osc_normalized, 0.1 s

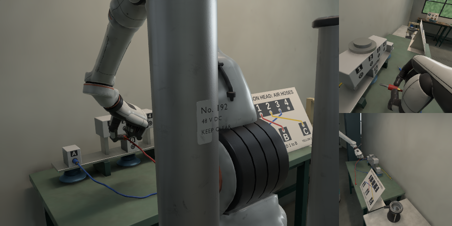R 746 -78 167, 42 6 -91, 10 -99 -2, 0, tips 24 50 155, 26 78 156, 9 64 89, -14 61 79, -31 60 72. Base. Camera -255 278 490, 86 -47 -21, -49 -87 -4

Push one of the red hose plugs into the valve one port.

[0.068, 0.011, 0.002, -0.007, 0.003, -0.009, 1.00, 0.000, 0.000, 0.000, 0.000, 0.000, 0.000, 0.000, 0.000, 0.000, 0.000, 0.000, 0.000, 0.000, 0.000, 0.000, 0.000, 0.000, 0.000]
